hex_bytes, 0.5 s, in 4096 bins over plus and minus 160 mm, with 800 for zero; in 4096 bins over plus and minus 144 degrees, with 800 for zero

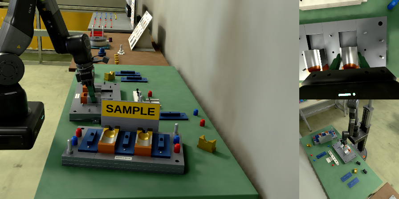R -202 497 1241, 24 97 3, 12 0 -99, 50. Base. Camera 1412, 2 37 93, 100 -6 0

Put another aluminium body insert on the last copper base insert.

7F7801803800800800706800800800
